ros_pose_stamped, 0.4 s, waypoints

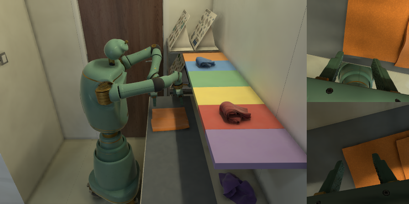R 560 87 933, 20 0 -98, 0 -100 0, 56. L 357 73 934, 3 0 -100, 0 -100 0, 56. Base. Camera 415 -1410 1767, -4 87 -49, 100 3 -3
right_pose: {position: {x: 0.5604, y: 0.0871, z: 0.9325}, orientation: {x: -0.995, y: -0.002, z: -0.102, w: 0.001}}
right_gripper: {position: 0.0557}
left_pose: {position: {x: 0.3573, y: 0.0725, z: 0.9343}, orientation: {x: -1.000, y: -0.001, z: -0.016, w: 0.001}}
left_gripper: {position: 0.0558}
base: {forward: 0.0000, left: 0.0000, turn_left: 0.000}

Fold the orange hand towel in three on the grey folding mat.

right_pose: {position: {x: 0.5604, y: 0.0857, z: 0.9327}, orientation: {x: -0.995, y: -0.002, z: -0.102, w: 0.002}}
left_pose: {position: {x: 0.3571, y: 0.0715, z: 0.9342}, orientation: {x: -1.000, y: -0.001, z: -0.017, w: 0.002}}
base: {forward: 0.0004, left: 0.0076, turn_left: 0.000}
